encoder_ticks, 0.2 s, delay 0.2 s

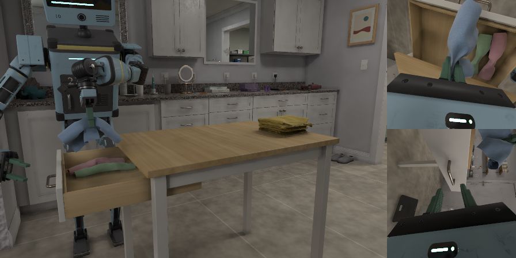R joints 36 39 -26 69 141 -43 -31, 543 -286 698, 64 74 -20, -1 26 97, 42. L joints 101 -5 -76 56 56 -86 148, 621 -53 863, 25 0 -97, -97 0 -25, 6. Torso joints 406. Base. Camera 1630 -150 1017, -87 45 -18, 46 89 -1
2461,2488,1753,2836,3648,1563,1692,42,3200,1990,1183,2680,2687,1075,3737,6,406,0,0,2048

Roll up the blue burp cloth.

2460,2488,1753,2836,3649,1563,1692,42,3186,1978,1163,2650,2635,1137,3741,7,406,0,0,2048
